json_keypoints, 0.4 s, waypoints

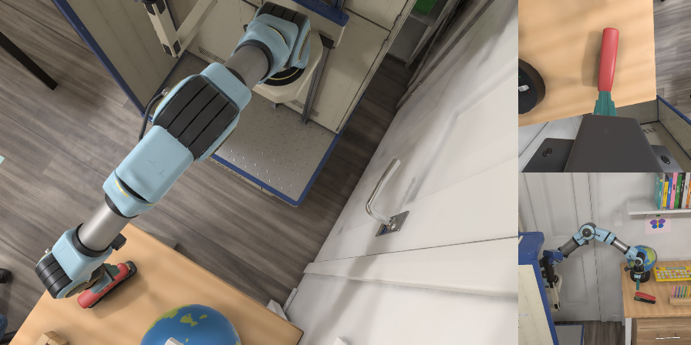R 98 -751 843, 0 0 -100, -95 32 0, 0. Camera 382 -576 1818, -12 19 -97, 86 51 0
{"arm": {"points": [98.3, -751.4, 962.7, 107.8, -754.0, 842.7, 88.8, -747.6, 842.7]}}

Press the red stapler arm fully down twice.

{"arm": {"points": [99.2, -752.1, 951.8, 108.5, -754.8, 831.7, 89.6, -748.4, 831.8]}}
